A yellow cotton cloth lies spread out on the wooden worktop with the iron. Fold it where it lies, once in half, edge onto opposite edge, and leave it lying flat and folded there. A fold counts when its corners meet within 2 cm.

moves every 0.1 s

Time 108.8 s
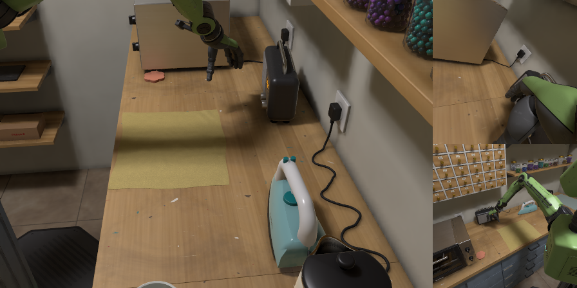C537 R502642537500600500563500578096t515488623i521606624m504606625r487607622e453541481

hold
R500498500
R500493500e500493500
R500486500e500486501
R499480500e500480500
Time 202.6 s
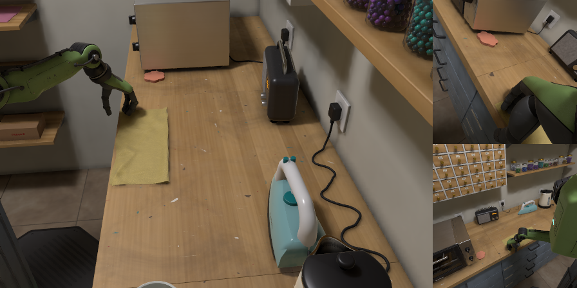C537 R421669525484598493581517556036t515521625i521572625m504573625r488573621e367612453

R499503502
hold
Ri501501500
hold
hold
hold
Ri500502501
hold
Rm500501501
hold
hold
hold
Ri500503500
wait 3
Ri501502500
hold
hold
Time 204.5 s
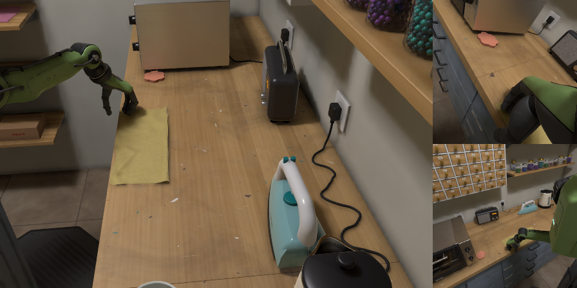C537 R421669525484599494581517556036t515521625i521572626m504572625r488573621e367612454

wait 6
Ri500502501
Rm500502501
hold
Ri499502500
hold
hold
Ri500501500
Rm500502500
hold
hold
hold
hold
hold
Ri501500500
hold
Rm500501501
hold
hold
hold
hold
Ri500500501
hold
Rm499501501
hold
hold
Ri500501500
hold
hold
Rm500502501
Ri500501499m501502500
hold
Ri500501500
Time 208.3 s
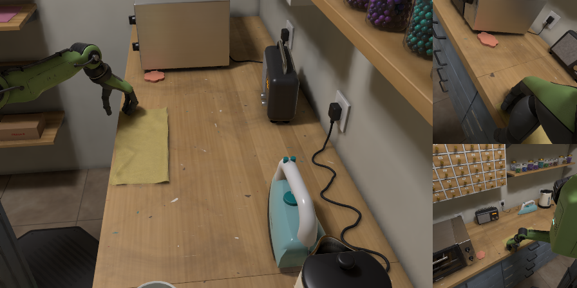C537 R421669525484599494581517556036t515521625i521572625m504572625r488573621e367612454

hold
Rm500502501
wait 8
Ri499501500
hold
Rm499502501
hold
Ri500501500
Ri501501500
hold
Rm500502501
Ri500500501
hold
hold
Rm501502501
hold
Ri501501500
Rm500501501
hold
hold
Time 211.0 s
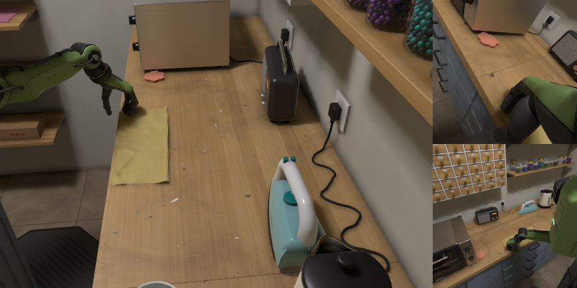C537 R421669525484599494581517556036t515521625i522572626m504572626r488573621e367612454

Ri500501500
R499501500
R499499500
R500494500
R500488500m499501500
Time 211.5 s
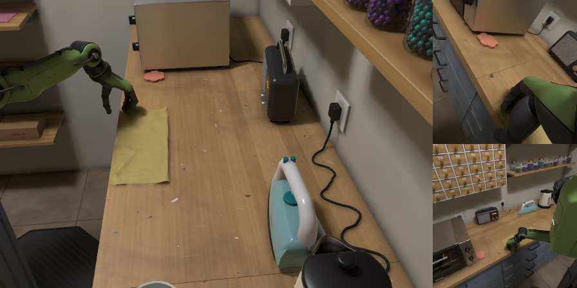C537 R421667525484598493581517556037t515521625i522573626m504573626r488573621e367612453

R503483499501501499500i499499500m500500499
R507480498502503498500m500499499
R513481497501503497500
R521485496500502495500
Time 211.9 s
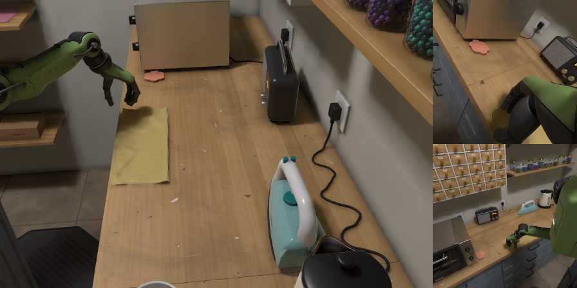C537 R425660524488599495583513554036t515521625i521572626m504573625r488573621e370611451

R520490496500502496500
R511496498500501498500
R503499499
hold
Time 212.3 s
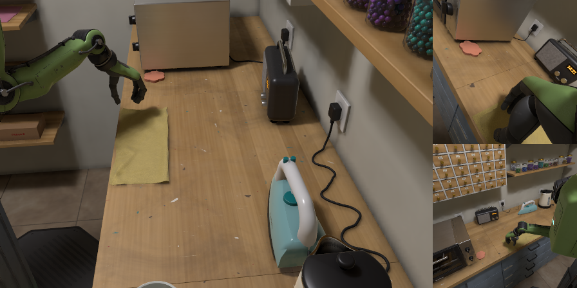C537 R429658523491599495584510553036t515521625i521572626m504573625r488573621e375610449

hold
hold
R495511498498498502500
R491520497496497503500
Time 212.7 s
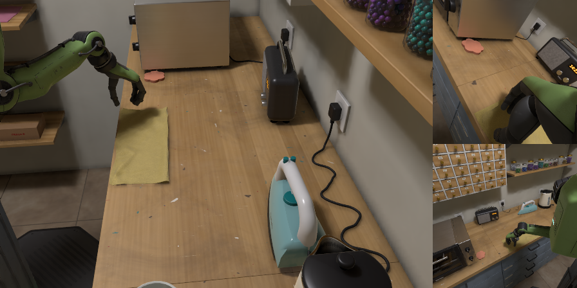C537 R428661523489599493583513554036t515521625i521572626m504573625r488573621e374610450

R491522497496496503500
R493519498497496502500
R496514500
R498509500
